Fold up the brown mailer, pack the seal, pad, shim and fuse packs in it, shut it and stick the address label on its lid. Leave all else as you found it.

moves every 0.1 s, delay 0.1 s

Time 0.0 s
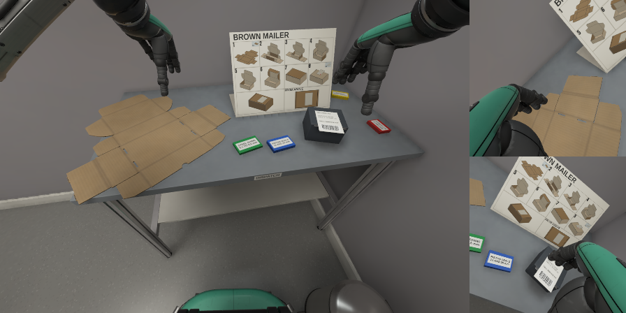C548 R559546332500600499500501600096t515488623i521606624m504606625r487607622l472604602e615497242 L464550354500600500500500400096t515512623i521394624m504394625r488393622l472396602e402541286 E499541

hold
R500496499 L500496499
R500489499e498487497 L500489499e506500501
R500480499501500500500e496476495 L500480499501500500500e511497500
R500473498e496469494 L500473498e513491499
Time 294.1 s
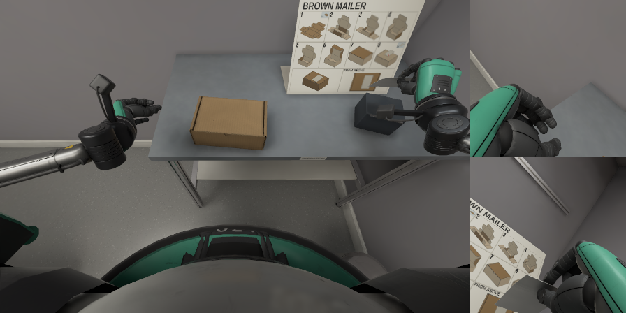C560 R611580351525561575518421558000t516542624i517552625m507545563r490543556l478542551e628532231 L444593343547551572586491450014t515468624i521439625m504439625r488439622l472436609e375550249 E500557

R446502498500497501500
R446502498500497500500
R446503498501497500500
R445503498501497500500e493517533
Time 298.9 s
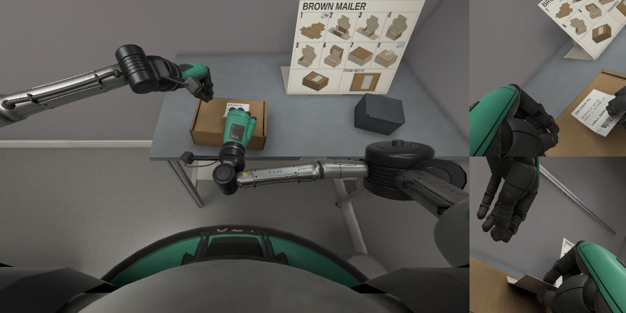C560 R502605342510561579521421558000t516542624i517552625m507545563r490543556l478542551e576578285 L482594353518597515452522415000t515458624i521448626m504450625r488449622l472447609e388550278 E500557

R500505498 L521499506500516509500
L525500507499516505500e520494522
L527500507498517503500t501496499
L528500508498517502500
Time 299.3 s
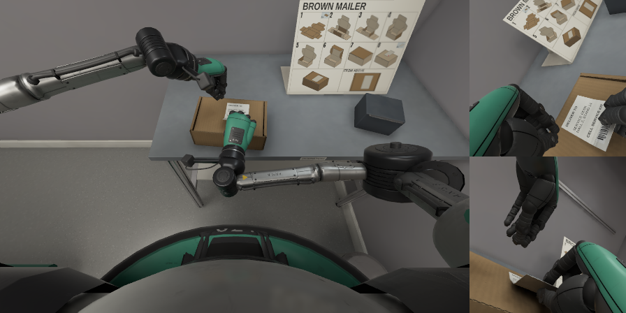C560 R502607341510561579521421558000t516542624i517552625m507545563r490543556l478542551e576579285 L491594355510599511432515429000t515458624i522448626m504450625r488449622l472447609e396548287 E500557

L528502508498517502500
L526505508498517502500
L519513505498514502500
L512520503499510501500
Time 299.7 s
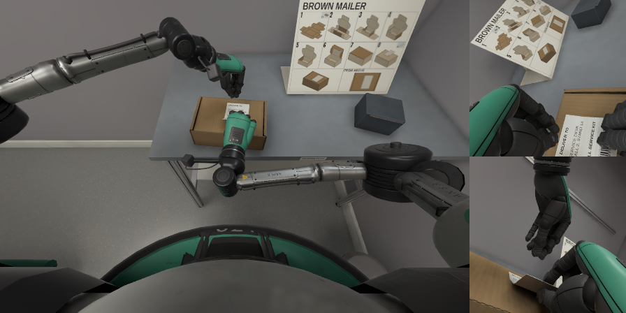C560 R502607341510561579521421558000t516542624i517552625m507545563r490543556l478542551e576579285 L502596358509599506416510447000t515458624i522448626m504450625r488449622l472447609e406547295 E500557

L505524501t500497499
L501522500500502500500
L499514499
L500505500
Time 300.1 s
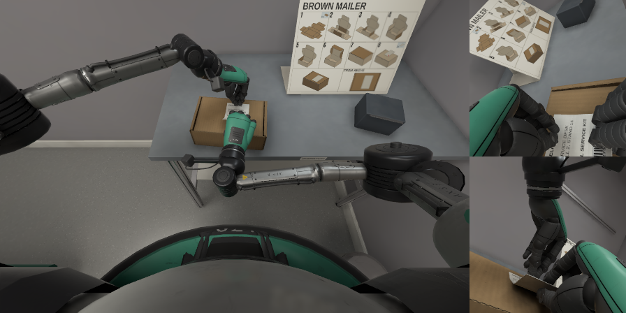C560 R502607341510561579521421558000t516542624i518552625m507545563r490543556l478542551e576579285 L504605358508600504412509453000t515458624i522448626m504450625r488449622l472447609e411551296 E500557

hold
Lt501496499
hold
L500503500
L500505500
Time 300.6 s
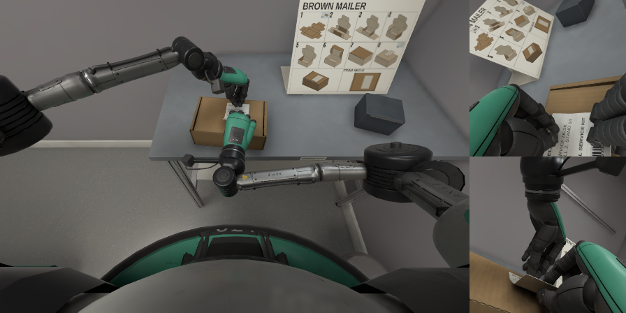C560 R502607341510561579521421558000t516542624i518552625m507545563r490543556l478542551e576579285 L504605358508600504412509453000t515458624i522448626m504450625r488449622l472447609e411552296 E500557

L500507499t500497499
L500507499
L500507500
L500508500t501495498i499504499m500501500
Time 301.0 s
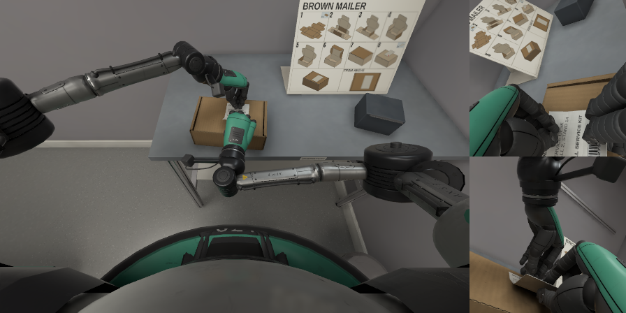C560 R502607341510561579521421558000t516542624i518552625m507545563r490543556l478542551e576579285 L504608358508600504412509453000t515458624i522448626m504450625r488449622l472447609e411553296 E500557

L500509500t501490496i499507497m500503499
Lt501487495i499509497
Li499508497
Li499507497
